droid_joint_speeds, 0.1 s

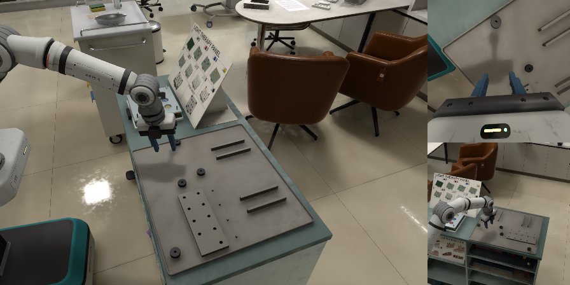R joints 15 39 74 2 58 -90, 710 -163 101, 15 0 -99, 95 -28 15, 46. Torso joints 455. Base. Camera 691 -919 781, 18 73 -66, 97 -22 1

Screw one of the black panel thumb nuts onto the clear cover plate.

[0.19, 0.78, -1.41, -0.17, 1.00, 0.08, 0.58, 0.000, 0.000, 0.000, 0.00]
